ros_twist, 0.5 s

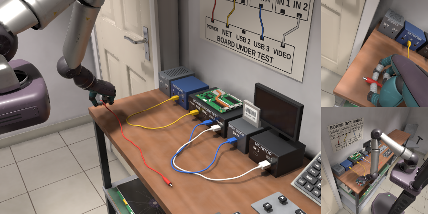R 382 277 27, 0 21 -98, 100 0 0, 0, tips 18 35 106, 21 54 108, 7 45 62, -10 43 56, -22 42 51. Base. Camera 45 -872 637, 39 79 -47, 88 -47 -5

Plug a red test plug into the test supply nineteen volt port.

twist: {linear: {x: 0.062, y: -0.004, z: 0.057}, angular: {x: 0.00, y: 0.00, z: -0.73}}
gripper: {position: 0.000}
thumb: {thumb_x: 0.002, thumb_y: 0.000, thumb_z: -0.001}
index: {index_x: 0.000, index_y: 0.000, index_z: 0.000}
middle: {middle_x: 0.000, middle_y: 0.000, middle_z: 0.000}
ring: {ring_x: 0.000, ring_y: 0.000, ring_z: 0.000}
little: {little_x: 0.000, little_y: 0.000, little_z: 0.000}
cmd_vel: {linear: {x: 0.000, y: 0.000}, angular: {z: 0.000}}
